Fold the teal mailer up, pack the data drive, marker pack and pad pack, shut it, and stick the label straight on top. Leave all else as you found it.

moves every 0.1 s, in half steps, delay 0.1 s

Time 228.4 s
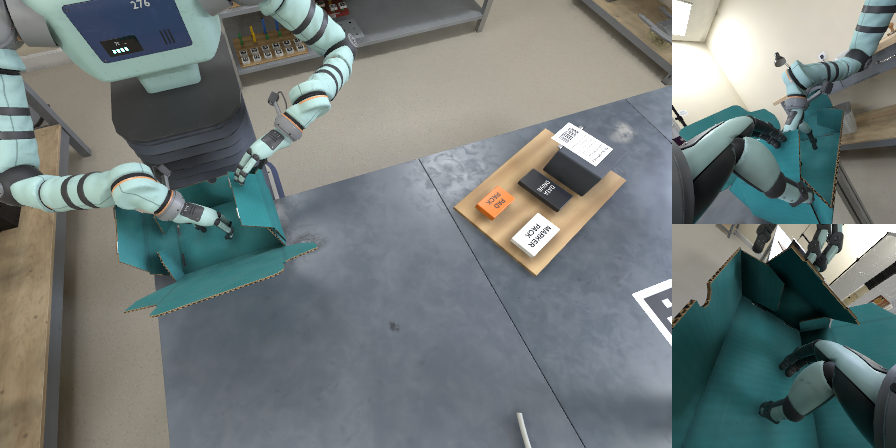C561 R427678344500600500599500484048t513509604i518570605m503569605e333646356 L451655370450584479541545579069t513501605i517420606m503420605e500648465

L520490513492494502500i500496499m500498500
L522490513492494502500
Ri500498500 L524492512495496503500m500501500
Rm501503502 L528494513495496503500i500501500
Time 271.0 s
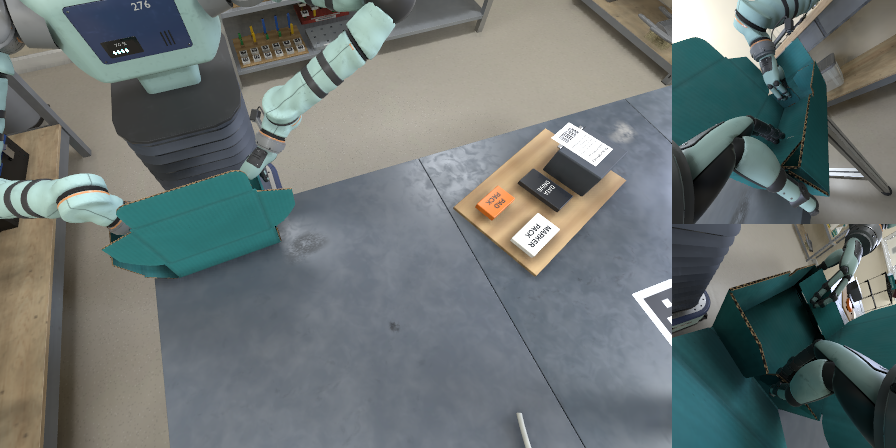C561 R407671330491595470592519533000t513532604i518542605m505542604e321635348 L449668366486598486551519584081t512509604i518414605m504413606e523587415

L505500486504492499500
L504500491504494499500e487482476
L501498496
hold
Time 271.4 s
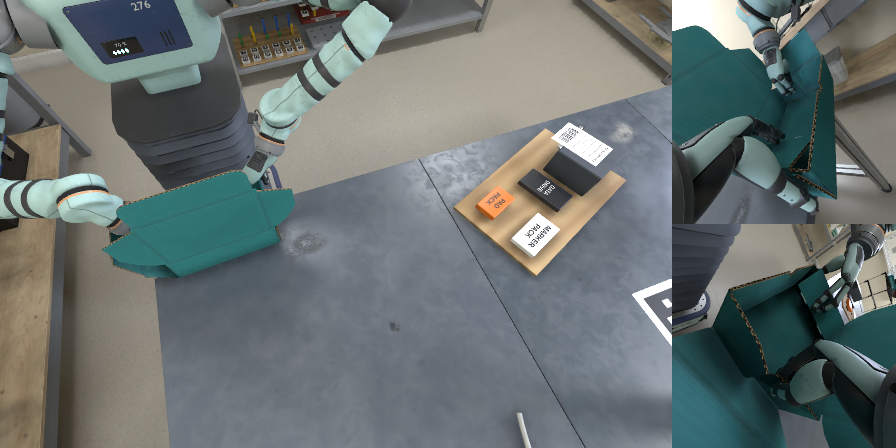C561 R407671330491595470592519533000t513532604i518542605m505542604e321635348 L450668364487598488547517587081t512508604i518414605m504414605e520584410

Lm499501500
Lm499500500
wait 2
L501500498501510498500t500493501i500503500
L503502497500522494500t500487501i500509500
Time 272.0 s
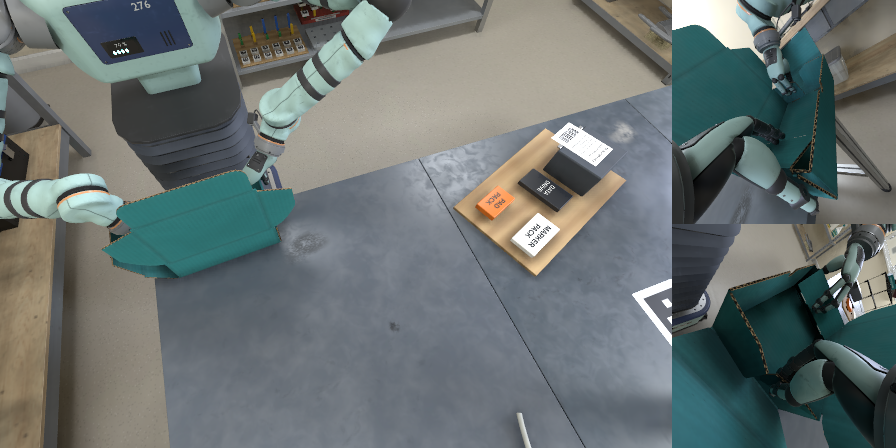C561 R407671330491595470592519533000t513532604i518542605m505542604e321635348 L450668363487598488548517586081t512508604i518414605m504413605e520583410

L501502498502530493500t500487500i500509499
L501502496502532493500t500490500i500506499
L503502495502534493500t500491499i500492499
L505502497504534493500t500497500i500501501m500503500e479472475
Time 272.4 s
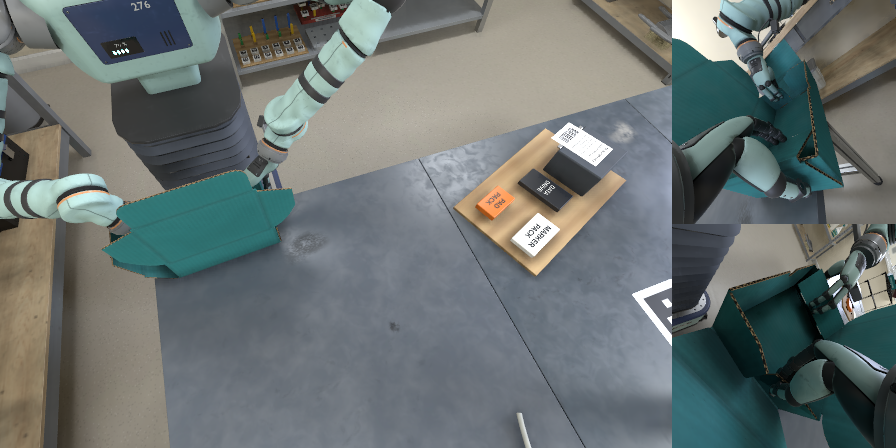C561 R407671330491595470592519533000t513532604i518542605m505542604e321635348 L450669362489599491565514575065t513495605i518422605m503413605e518578406

L504502499502530493500
L502502499502524493500t500497500i500511500m501507500
L502500499503514495500i500508500
L500498500500500500500t500496500i500507500
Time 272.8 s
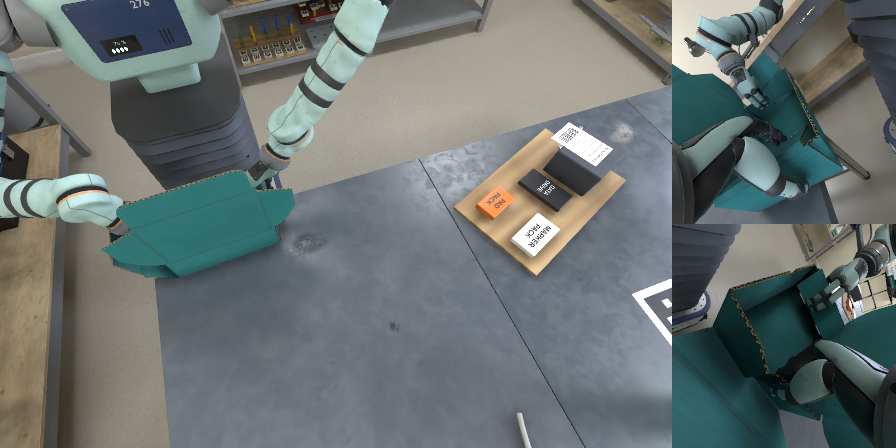C561 R407671330491595470592519533000t513532604i518542605m505542604e321635349 L451670362493600495581509557058t513491605i517423606m503418605e514574402

Lt500496500i500507500m500504500
Lt500496500m500504500
Li500506500
Lt501496500i500506500m500503500
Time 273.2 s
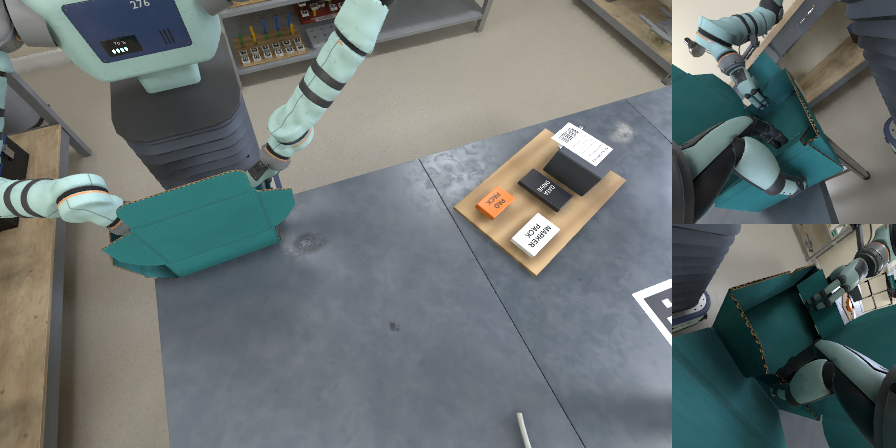C561 R407671330491595470592519533000t513532604i518542605m505542604e321635349 L451670362492600494581509558051t512488605i518426605m504422605e514574402

Lt501495499m500503500
hold
L502500501500504500500t501494499i500505500
L507500502501508498500t501493499i500506500m500503500
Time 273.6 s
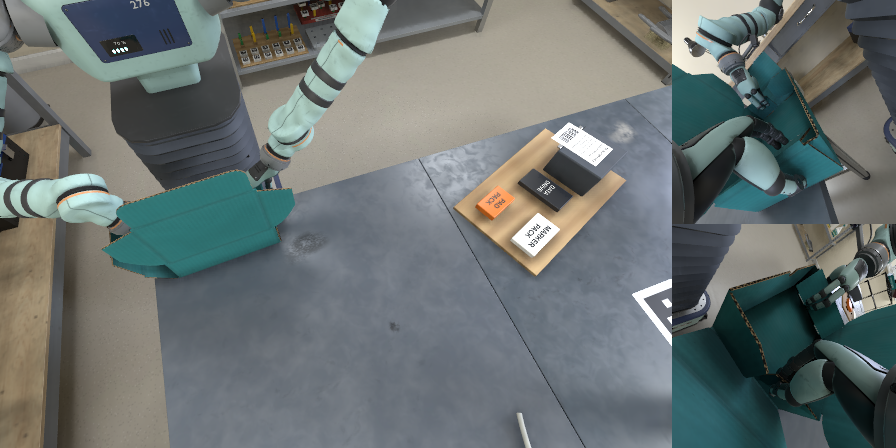C561 R407671330491595470592519533000t513532604i518542605m505542604e321635349 L451670362492600494581509558048t513487604i518428605m504424605e515574402

L509500502501512498500i500507500
L509502502501514498500t500497500m500503500
L511504503501514498500m500503500
L511504503503514497500
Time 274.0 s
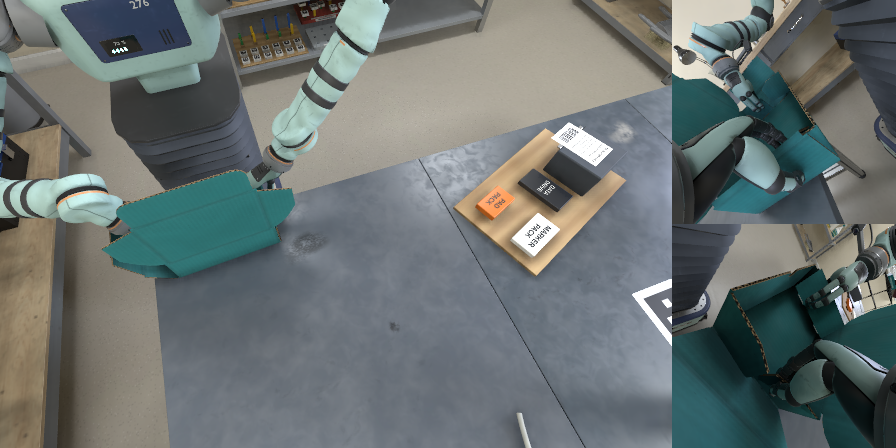C561 R407671330491595470592519533000t513532604i518542605m505542604e321635349 L453670362494600496586508550043t513482604i518427606m504425605e515574403

L512504505503512497500
L512504505501510498500
L509504504501506498500
L500498500500500500500
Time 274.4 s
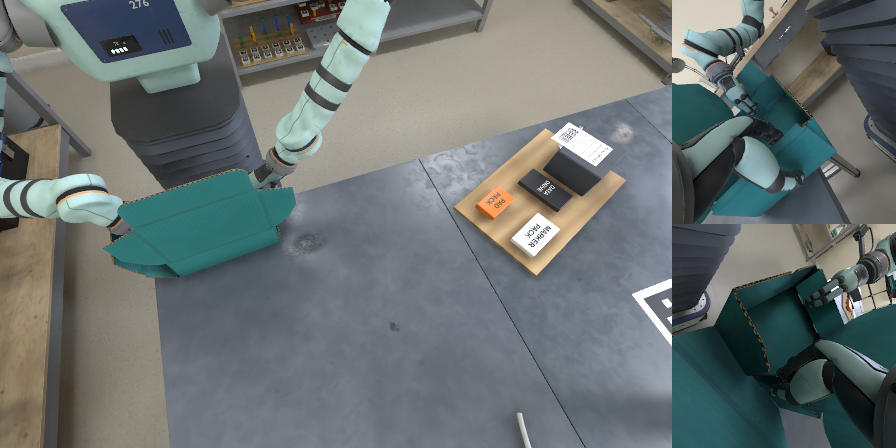C561 R407671330492595470592519534000t513533604i518542605m505543604e321635349 L455670362495600497590506542045t513481604i518425605m504423605e515574403

Li500510500
hold
L503500503
hold
hold
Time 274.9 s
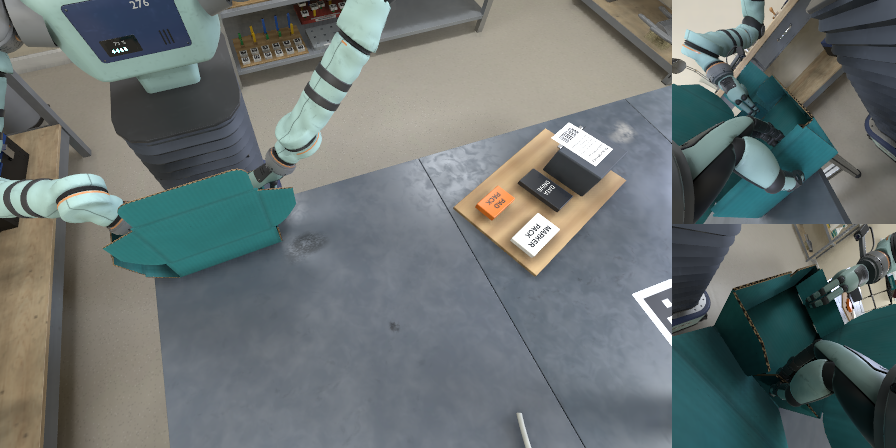C561 R407671330491595470592519534000t513533604i518542605m505543604e321635349 L454670362494600497590507543043t513481604i518427605m504425605e515574403

hold
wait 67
L498492507500492500500t500501500i500507500m500502500
L490482511500484500500t500508501i500502500m499500500
L489484513500478500500t499516501i500495500m500497500
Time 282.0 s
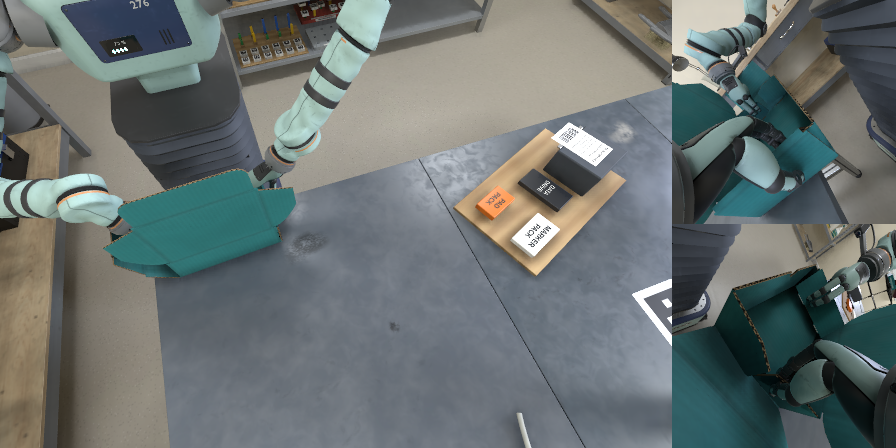C561 R407671330491595470592519534000t513533604i518542605m505543604e321635349 L454670363494600497589507545042t513481604i518428605m504426605e515573403

L490490511502474499500t499517500i500492500m500495500
L492492508502472499500i500492500e486482487
L493494506500472500500i500497500e483482484
L495496505500474500500
